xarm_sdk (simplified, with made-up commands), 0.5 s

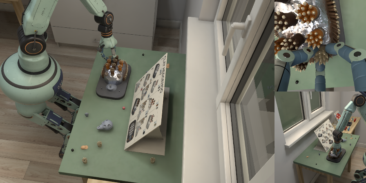R 312 144 101, 12 -13 -98, -66 73 -18, 16, tips 0 -12 146, 16 9 147, -15 9 146. Base. Camera 583 -963 1210, -7 62 -78, 99 13 2
arm.set_servo_cartesian([311.9, 143.8, 100.6, -169.6, 0.0, -138.2])
arm.set_gripper_position(96)
arm.move_thumb(0.0, -12.1, 146.3)
arm.move_index(16.5, 9.2, 146.5)
arm.move_middle(-14.8, 8.6, 146.0)
base.move(0.0, 0.0, 0.0)

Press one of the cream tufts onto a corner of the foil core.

arm.set_servo_cartesian([312.7, 143.9, 100.3, -169.8, 0.0, -138.1])
arm.set_gripper_position(193)
arm.move_thumb(0.0, -28.5, 146.6)
arm.move_index(19.4, 11.3, 146.5)
arm.move_middle(-19.0, 10.5, 147.0)
